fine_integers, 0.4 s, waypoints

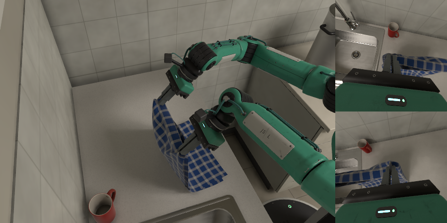R 650 -448 295, 65 0 -76, 0 -100 0, 4. L 647 -230 300, 65 0 -76, 1 -100 1, 4. Camera 835 175 973, -21 -63 -75, -95 31 1
65004,-44753,29452,29435,79,10973,433,64691,-22978,29998,29377,133,10910,397

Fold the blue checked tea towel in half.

69836,-44735,24531,29062,189,11887,51,69450,-23108,25097,28862,255,11776,648
